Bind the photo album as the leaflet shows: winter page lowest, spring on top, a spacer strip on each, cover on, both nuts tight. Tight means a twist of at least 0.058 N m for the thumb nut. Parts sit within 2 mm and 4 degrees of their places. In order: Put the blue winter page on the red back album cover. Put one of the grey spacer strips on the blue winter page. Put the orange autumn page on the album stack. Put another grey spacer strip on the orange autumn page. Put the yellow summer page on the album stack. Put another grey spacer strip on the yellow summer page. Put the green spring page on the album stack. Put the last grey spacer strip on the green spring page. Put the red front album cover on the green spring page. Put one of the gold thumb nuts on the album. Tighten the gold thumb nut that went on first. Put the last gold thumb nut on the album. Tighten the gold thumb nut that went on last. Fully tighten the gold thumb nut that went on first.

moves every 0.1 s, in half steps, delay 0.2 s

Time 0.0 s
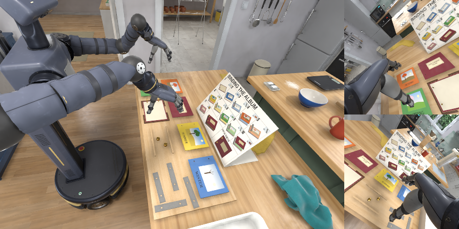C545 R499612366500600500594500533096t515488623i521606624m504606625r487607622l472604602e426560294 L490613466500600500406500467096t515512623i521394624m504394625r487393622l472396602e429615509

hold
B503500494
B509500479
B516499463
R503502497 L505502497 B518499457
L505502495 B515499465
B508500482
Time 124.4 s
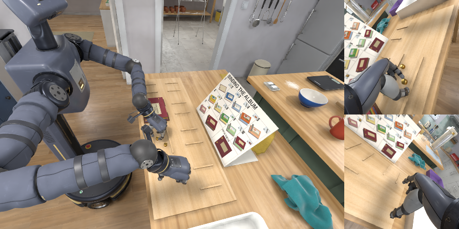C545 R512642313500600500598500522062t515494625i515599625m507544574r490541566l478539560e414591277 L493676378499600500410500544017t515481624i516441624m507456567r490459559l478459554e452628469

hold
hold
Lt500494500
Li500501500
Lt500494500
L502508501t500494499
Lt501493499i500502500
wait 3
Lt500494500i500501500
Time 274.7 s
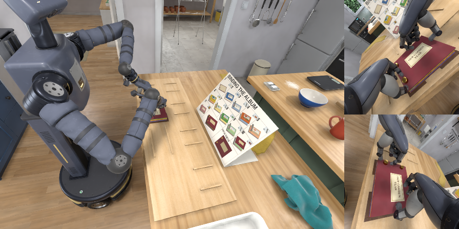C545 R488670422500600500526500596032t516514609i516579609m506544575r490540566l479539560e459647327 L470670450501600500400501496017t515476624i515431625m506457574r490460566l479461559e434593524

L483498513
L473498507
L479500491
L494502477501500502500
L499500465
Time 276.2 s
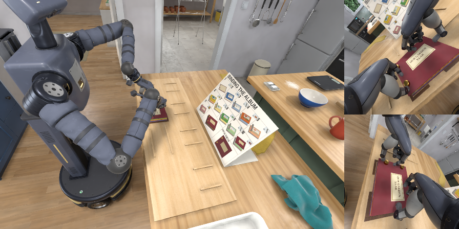C545 R488670422500600500526500596032t516514609i516579609m506544575r490540566l479539560e459647327 L472670452500600500400500496018t515477625i515431625m506457574r490460566l479461560e432592526

L482500472e521508478
L497502466i500502500e528502472
L503502464i501506500
L529502478i501508500
L553500496i500506500
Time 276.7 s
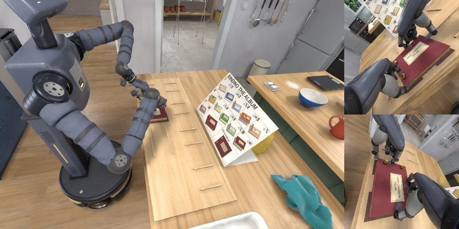C545 R488670422500600500526500596032t516514609i516579609m506544575r490540566l479539560e459647327 L466670447501600500400501496019t515475624i515426626m506457574r490460566l479461560e437593521

L542500516i500501500
L516500529i500499500
L501498535e476494525
L496498532e477490523
L488498516
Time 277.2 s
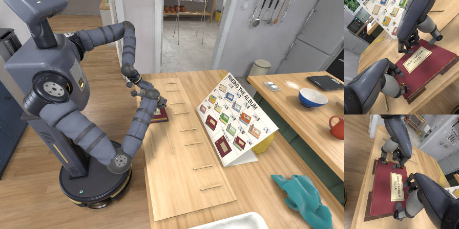C545 R488670422500600500526500596032t516514609i516579609m506544575r490540566l479539560e459647327 L474670448500600500400500496018t518477625i515431626m506457574r490460566l479461560e435593523

L479500497t498496499
L479500485
L490500484t500499500
L495500489t501500500
hold
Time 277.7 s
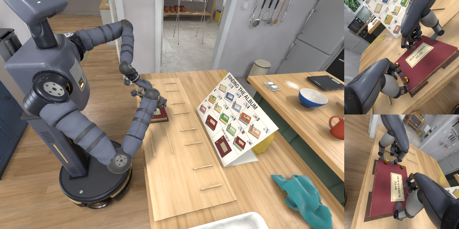C545 R488670422500600500526500596032t516514609i516579609m506544575r490540566l479539560e459647327 L470670450501600500400501496016t514475624i515431626m506457574r490460566l479461560e434593524

hold
Lt500501500
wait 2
R500510500
R500528500
R500538500
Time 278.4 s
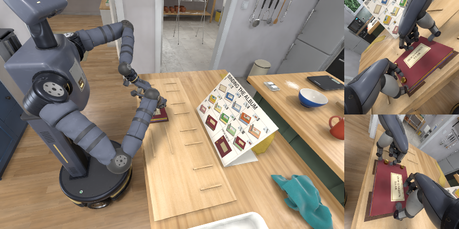C545 R488670422500600500526500596032t516514609i516579609m506544575r490540566l479539560e459647327 L470670449500600500400500496017t515476624i515431626m506457574r490460566l479461560e435593523

R498536501
R500526500
hold
R498516499
hold
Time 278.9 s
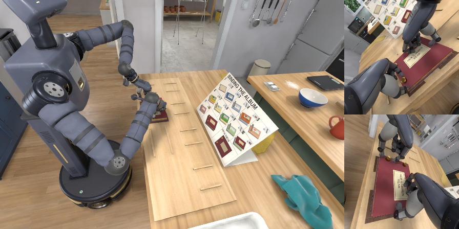C545 R488675422501600501526499596032t516515608i516579608m506544575r491540566l479539560e457649327 L469670449501600500400501496017t515476624i516430626m506457574r490460566l478461560e435593523

hold
hold
hold
R500514500
hold
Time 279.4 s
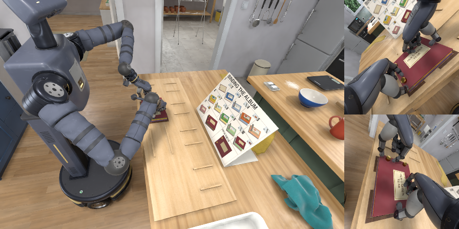C545 R488675422501600500527499596032t515515608i516580608m506544575r490540566l479539560e457649327 L469670449500600500400500496017t515476624i516430626m506457574r490460566l478461560e435593523

hold
hold
hold
hold
hold
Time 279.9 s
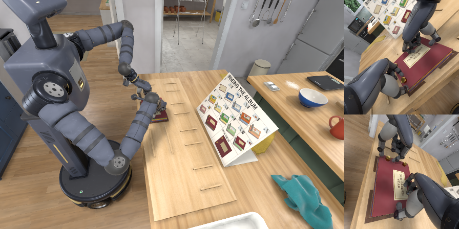C545 R488675422501600500527500596032t516514608i516580608m506544575r491540566l479539560e457649327 L469670449500600500400500496017t515476624i516430626m506457574r490460566l478461560e435593523

R498512501 L503502510
L499502519
L484502519
Ri500500501 L469500508
L477500492
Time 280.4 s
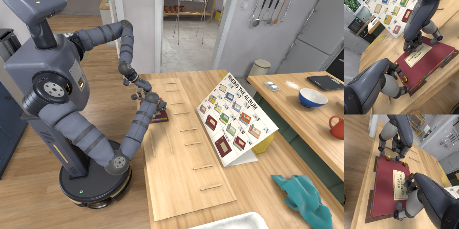C545 R488675422500600500527500596032t515514608i516579608m506544575r491540566l479539560e457649327 L469670451500600500400500496017t515476624i516430626m506457574r490460566l478461560e433593525

L491500475e521498478
L500500463e530498467
L508500459e530502465
R499514496 L537506467e524500473
L568508490i500503499e514498482
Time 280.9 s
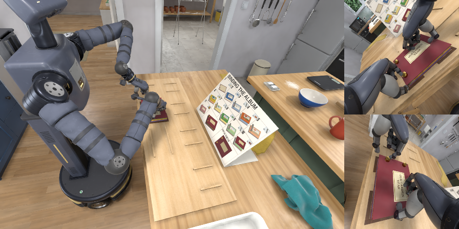C545 R488675422501600500526500596032t515514608i516579608m506544575r491540566l479539560e457649327 L466669448501600500400501495018t515476624i515428626m507457574r490460566l478461560e436593522

L556502514e495496505
Ri500499502 L522500529i499500500e482496519
L503500534t498498500
R499512496 L495500535
L464500526t494494499i501500500
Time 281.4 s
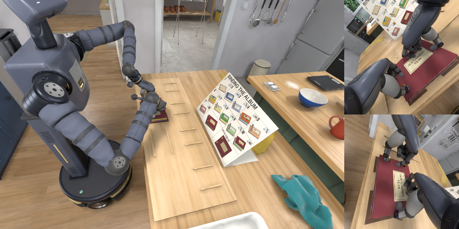C545 R488675422501600501526499596032t516515607i516580608m506544575r490540566l479539560e457649327 L475670448500600499400500496020t521479625i515431625m506457574r490460566l479461560e435592523

R499514498 L437500511t494491499
Rt500498502i500499501 L447502487t498497500e505504495
L480502470t499500500
L498502463t501501500i500502500
L509502463
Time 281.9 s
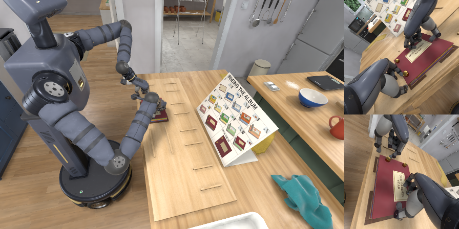C545 R488675422501600501526499596032t515515608i516579609m506544575r490540566l479539560e457649327 L465670451501600500400501496016t514474624i515429626m506457574r490460566l479461560e433593525

L536502474i502510499
L566502493e510492485
R499512498t500500501 L554500515i500502500
L522500527i500499500
L505500534
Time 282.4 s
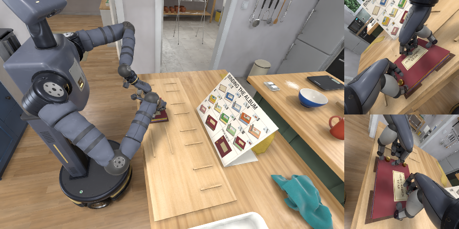C545 R488675422501600500526499596032t515514608i515579609m506544575r490540566l479539560e457649327 L474671446500600500400500496018t516477625i515432625m506457574r490460566l479461560e437593521

Rt500499500 L500500531
R499514498 L488502518t494493499
L477500498t495490498
Rt501499501 L476502486
L485500483t499499500
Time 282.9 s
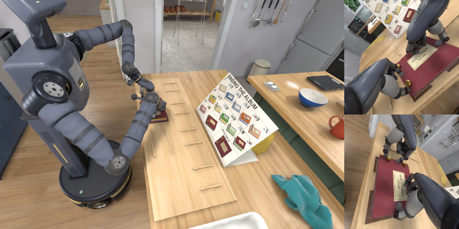C545 R488675422501600500527499596032t515514608i516579609m506544575r490540566l479539560e457649327 L473671452500600500400500496019t515478625i515431625m506457574r490460566l479461560e433593525

Ri500500501 L495500489t501502501
hold
hold
Lt501501500
hold
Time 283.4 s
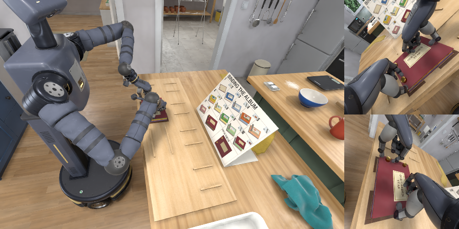C545 R488675422501600501526499596032t516514608i516579609m506544575r490540566l479539560e457649327 L469671449500600500400500496017t515475625i515431625m506457574r490460566l479461560e435594524

hold
Rt501500502
hold
L504502499
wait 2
Ri500501502
R499512498
L501500502
L503500510
L501500518
Rt500499501 L484500517e485494514
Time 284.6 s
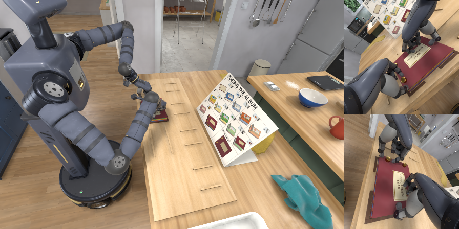C545 R488675422500600500526499596032t516515608i516579609m506544575r490540566l479539560e457649327 L470671449500600500400500496017t515476624i515431625m506457574r490460566l479461560e435594524

Ri499501501 L469500508e491496506
L479502491
L493502475
L501502465i500504500
L507500465
